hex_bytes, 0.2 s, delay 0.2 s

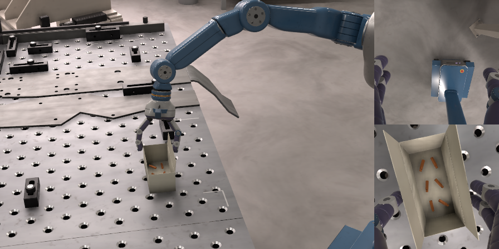R -111 1013 1636, -9 95 -31, -100 -9 2, 91, tips 0 -54 147, 12 54 148, -12 54 148. L 529 892 1147, 0 100 0, -81 0 58, 126, tips 0 75 145, 12 -74 147, -12 -74 147. Camera 1971, -1 50 87, 100 2 0

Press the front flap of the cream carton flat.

7F77FE81380080080074D8008268058007A08058007A0805800800800800800800000800800800800800800800800800
